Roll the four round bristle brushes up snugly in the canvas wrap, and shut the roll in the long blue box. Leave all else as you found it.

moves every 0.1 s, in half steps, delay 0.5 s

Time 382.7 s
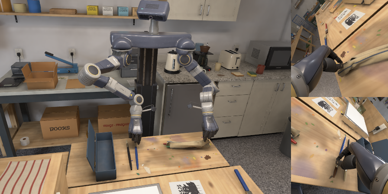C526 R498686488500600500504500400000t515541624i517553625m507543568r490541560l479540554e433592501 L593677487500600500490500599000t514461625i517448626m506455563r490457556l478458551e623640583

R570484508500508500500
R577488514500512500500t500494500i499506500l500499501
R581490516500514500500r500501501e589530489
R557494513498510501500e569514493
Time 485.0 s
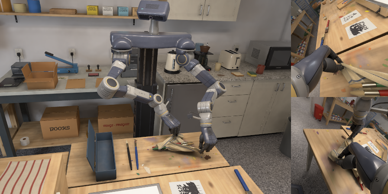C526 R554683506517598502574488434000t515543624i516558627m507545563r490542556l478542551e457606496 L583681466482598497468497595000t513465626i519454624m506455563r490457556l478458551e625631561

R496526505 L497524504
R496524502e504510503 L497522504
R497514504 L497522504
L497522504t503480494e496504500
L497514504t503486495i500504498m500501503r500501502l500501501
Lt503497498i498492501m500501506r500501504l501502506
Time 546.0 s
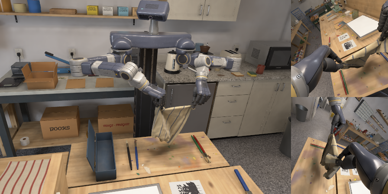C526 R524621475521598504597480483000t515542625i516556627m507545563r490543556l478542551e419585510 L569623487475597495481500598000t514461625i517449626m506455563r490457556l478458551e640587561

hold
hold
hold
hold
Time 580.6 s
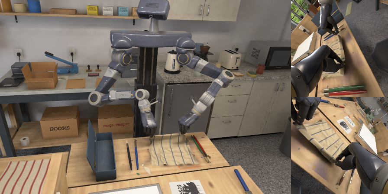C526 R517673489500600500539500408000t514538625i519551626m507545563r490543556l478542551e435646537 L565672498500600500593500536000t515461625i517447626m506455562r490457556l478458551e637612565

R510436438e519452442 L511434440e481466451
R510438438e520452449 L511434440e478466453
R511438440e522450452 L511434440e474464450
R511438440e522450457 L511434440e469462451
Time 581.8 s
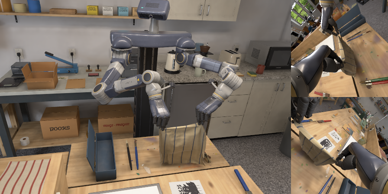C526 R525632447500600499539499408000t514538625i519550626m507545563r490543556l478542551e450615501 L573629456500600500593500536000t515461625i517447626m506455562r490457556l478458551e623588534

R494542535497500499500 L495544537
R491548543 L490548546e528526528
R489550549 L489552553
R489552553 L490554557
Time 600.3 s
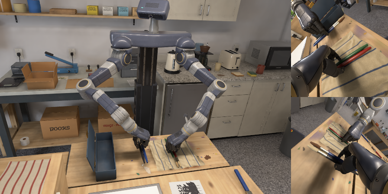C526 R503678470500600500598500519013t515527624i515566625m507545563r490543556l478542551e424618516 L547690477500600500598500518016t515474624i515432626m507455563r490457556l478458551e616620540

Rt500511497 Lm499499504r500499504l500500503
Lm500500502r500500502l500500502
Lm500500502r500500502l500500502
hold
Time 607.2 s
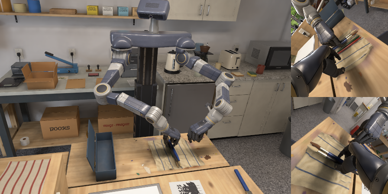C526 R544681477500600500598500519013t515527624i515566625m507545563r490543556l478542551e450619502 L575672477500600500598500518017t515476624i515430625m506456574r490460566l479461560e630611550

Rt500503499i500497499
Rt500499500i500501500
Rt500498500i500502500
Rt500497500i500503500
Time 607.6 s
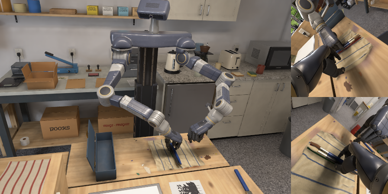C526 R547686477500600500598500518013t515527624i515566625m507545563r490543556l478542551e453621503 L576672477500600500598500518017t515476624i515430625m506456574r490460566l479461560e630611550

Rt500496500i500504500
Rt500496500i500504500m500499505r500498504l500498504
Rm500498507r500499503l500499503
Rm500499509r500498507l501498506
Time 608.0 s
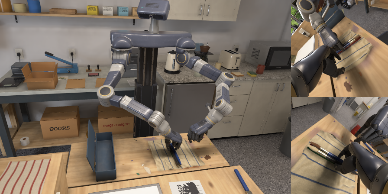C526 R547687477500600500598500518015t515526624i515567625m507545563r490543556l478542551e453622503 L576672477500600500598500518017t515476624i515430625m506456574r490460566l479461560e630611550

Ri500501500r500500504
Rm499501504r500500504l500500503
Rr500500502l500500502
Rm500500502r500500502l500500502
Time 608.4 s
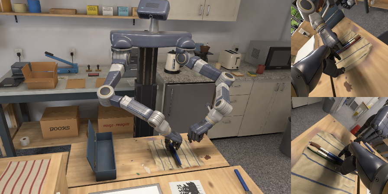C526 R547687477500600500598500518020t515522624i515571625m507544564r490543556l478541551e453622503 L576672477500600500598500518017t515476624i515430625m506456574r490460566l479461560e630611550

Rl501499502
Rm500500501r500500502
R496496502r500499501
R496480502r500499501
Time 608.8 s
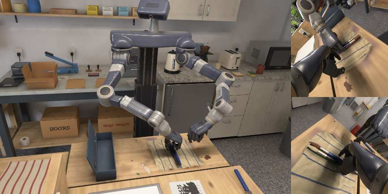C526 R547687477500600500598500518022t515521624i515573625m506544573r490541563l478540557e453622503 L576672477500600500598500518017t515476624i515430625m506456574r490460566l479461560e630611550

R496464505t500499500e491480491
R479464516
R456474528i500501500
R443484537
R438492542501498497500t500499500i500501500 L495498498
R436496542e436504534 L474494477
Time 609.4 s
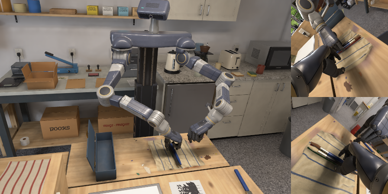C526 R546685477500600500598500518022t515521624i515573625m506543574r490541566l479539559e453621503 L576672477500600500598500518017t515476624i515430625m506456574r490460566l479461560e630611550

R436498541t501498500i500501500e439500534 L452488453
R435498539e441500538 L441486440
R441498538e446502540 L441488439t500501500
R464496526 L435494446
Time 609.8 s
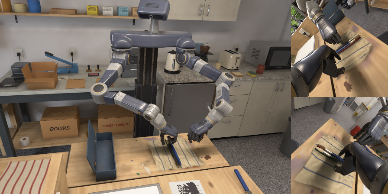C526 R539679482500600500598500518023t515520624i515574625m506543574r490540566l479539559e443619505 L576672477500600500598500518017t515476624i515430625m506456574r490460566l479461560e630611550

L431500455t500503500i500498500
L429510465t500502500e440498455
L427518473t500503500i500496500e441500461
L425524478498498501500e440508468
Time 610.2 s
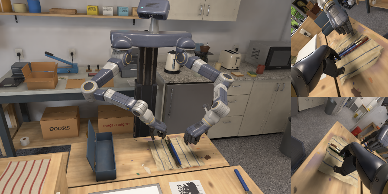C526 R525679491501600500598499519025t515519624i515575625m506544574r490540566l479539559e428620513 L567670469500600500598500518017t515476624i515430625m506456574r490460566l479461560e623610540

L424526484t500504500i500496500e438510472
L422526485t500503500i500498500
L427522486498500501500
L457514491
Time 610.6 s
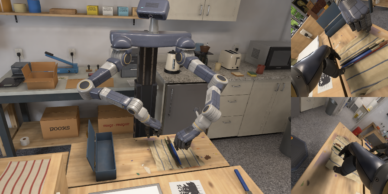C526 R520678494501600500598499519026t515518624i515575625m506544574r490540566l479539559e424620516 L551671457500600500598500518020t515478624i515429625m506456574r490460566l479461560e607608527

L488504499
L502498504
hold
hold
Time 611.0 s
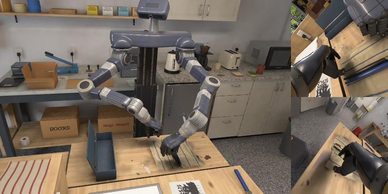C526 R520678494501600500598499519026t515518624i515575625m506544574r490540566l479539559e424620516 L536677453500600500598500519025t515481624i515425625m506456574r490460566l479461560e596610522

hold
R502520499 L501518502
R504540498 L503538501
R504544500 L501544502
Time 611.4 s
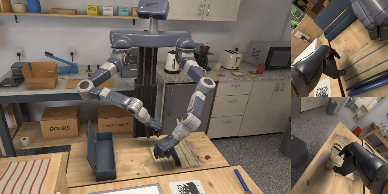C526 R520678494501600500598499519026t515518624i515575625m506544574r490540566l479539559e424620516 L530678452499600500598501519026t515482624i515425625m506456574r490460566l479461560e591611521

R504540500 L501540502
R503534501 L502534504
R501526502e507508501 L502526504
R501514502
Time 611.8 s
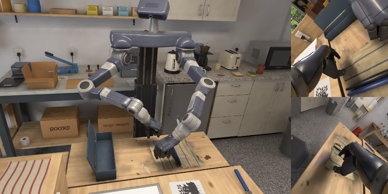C526 R520681493501600500598499519026t515518624i515575625m506544574r490540566l479539559e426622517 L530681452499600500598501519026t515482624i515425625m506456574r490460566l479461560e589613521

R501504502 L502504504
R506504503 L509504504
R514504504t500501500 L516504505t501499500
R518504504 L522504507
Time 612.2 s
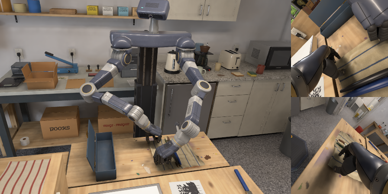C526 R521690493501600501598499519026t515518624i515575625m506544574r490540566l479539559e427625518 L530690451499600500598501519026t515482624i515425625m506456574r490460566l479461560e584616521

R521504505t500503500 L522502507
Rt500508500i500495500m500500499r500500499 L514502506t500503501
Rt500513499i501491499m500500497r500500497l500500498
Rt501516498i501488498l501500497 Lt500504501i500501500
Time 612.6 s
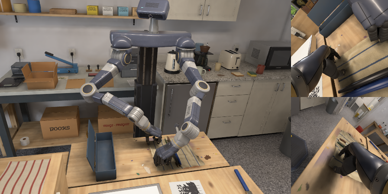C526 R522691493501600500598499519028t515516624i515575625m506544574r490540566l479539559e428625517 L531691452499600499598501519025t515480624i515425625m506456574r490460566l479461560e585617522

Rm500500497r500500497 Lt500505501
Rt500507499i500497500m500500497r500500497l501501497
Rt500505499i500498500m500500497 Lt500499500i500503500
Rt501516496i502487496m500500497r500500497 Lt500489500i500511500
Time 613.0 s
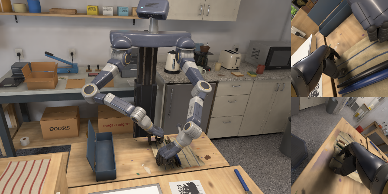C526 R525691494500600500598499519029t515515624i515574625m506544574r490540566l479539559e430625516 L533691452499600499598501519024t515479624i515424625m506456574r490460566l479461560e587617522

Rt503529490i504474489m500500497r500501498l500501498 Li500511500
Rt503531488i504473487m500500497r500501497 Lt499489500i500511500
R501498502t503524489i504479489m500500497l500500498 Lt500492498i501507498
Ri504478489r500501498l500501498 Lt501477493i503520493m500500497r500499498l500500498
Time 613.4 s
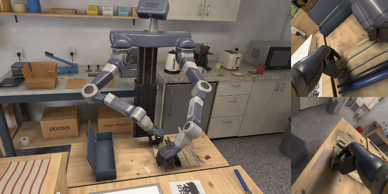C526 R524691493501600500598499519011t516527623i516563624m506543570r490540562l479539556e430626516 L533690452499600500598501519024t515479624i515425625m506456574r490460566l479461560e587617522

Rt503524488i504477488m500501498r499501498 Lt504466485i506530485r500500497
Rt504525488i505476488 Lt504468484i505528485m500500497l501500497
Rt503523490i504479490m500501499r499501499l500501499 Lt504474487i505523488m500500497r500500497
Rt502519492i503482492m500501499r500501499 Lt503476488i504521489m500500497r500500497l501499498
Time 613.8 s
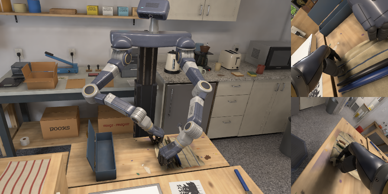C526 R525691494501600500598499519000t516539621i518553621m506544566r490541559l479540554e430626516 L534690452499600500598501519011t515472625i515436625m506456574r490460566l479461560e587617522

Rt502515495i503486495 Lt503478490i504520491m500500497l500500498
Rt501510497i501490497 Lt502481492i503517493m500500497r500500497l500500498
Rt500506499i499494499 Lt502486495i502512496m500500497l500500498
Rt500504499i498496499 L502500504t501490497i501508498m500500497r500500497l500499498
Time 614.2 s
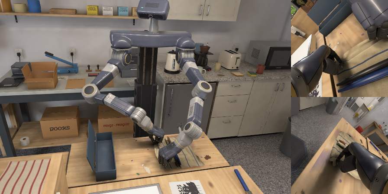C526 R525691494501600500598499519000t516540621i517553622m506544564r490542557l479541552e430626517 L534691452499600500598501519000t515461622i517447622m506456571r491460563l479461558e587617522

Lt500493498i500505499m500500497r499499498l500499498
R501500502t501507498i500494498 L502498504m500500497l500499498
R501498502 Lt501492498m500499498r499499499l500499498
Rt502508498i501493498 L501498502r500499499
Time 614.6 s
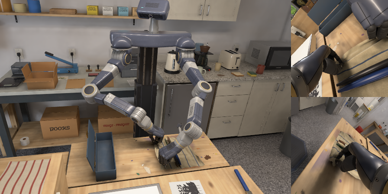C526 R525691494501600500598499519000t516540622i520553623m506545563r490543556l478542551e430626517 L534691452499600500598501519000t515461622i517447623m507456568r491460560l479460555e587617522

Rt502508498 Li501506498r500499499
Lt501491497r500499499
Rt502509497i501492497 Lr500498499
hold
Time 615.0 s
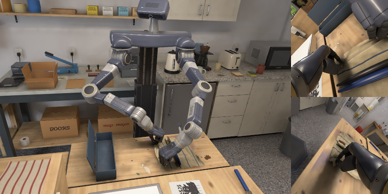C526 R525691494501600500598499519000t515539623i517553624m506545563r490543556l478542551e430626516 L534691452499600500598501519000t515461623i517447624m507456564r490459558l479459552e587617522

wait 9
R508488503499500503500 L509490504499500503500e511494499
R516476505498500505500 L515480508498500505500
R521472505498500510500 L522476507499500507500
R522474507498500513500 L522478507499500507500
R522476507496500514500 L522480507498500513500
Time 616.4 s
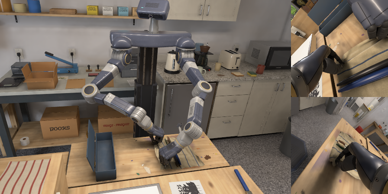C526 R525691494501600500598499519000t514539623i517553624m506545563r490543556l478542551e430626516 L534691452499600500598501519000t515461623i517447624m507455563r490457556l478458551e587617522

R524476508497500515500e538464460 L520482508497500515500
R526478507496500518500 L523484508496500518500
R526478507496500518500 L523486508497500520500
R527478508497500520500 L524486508497500520500
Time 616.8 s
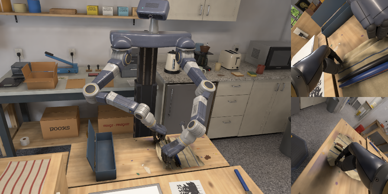C526 R528686494496600499598504519000t514539623i517553624m506545563r490543556l478542551e432623513 L537687453495600499598505519000t515461623i517447624m507455563r490457556l478458551e592616523

R524480508496500518500 L522486507496500518500
R514488506497500511500 L512492505497500511500
L502496504500500504500
R498498501
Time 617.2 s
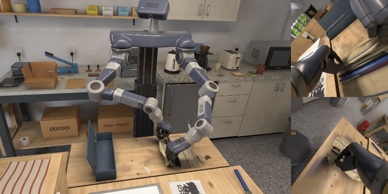C526 R533681495482598496597518518000t514539623i517553624m506545563r490543556l478542551e443614503 L542683454481598496596519518000t515461623i517447624m507455563r490457556l478458551e600619528

R498498501500500500500
hold
hold
hold
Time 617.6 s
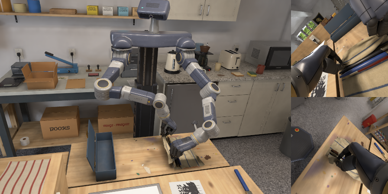C526 R537678496473596495594527518000t514539623i517553624m506545563r490543556l478542551e450610499 L544681454473596494594528518000t515461623i517447624m507455563r490457556l478458551e602622531

R499500503
hold
hold
hold
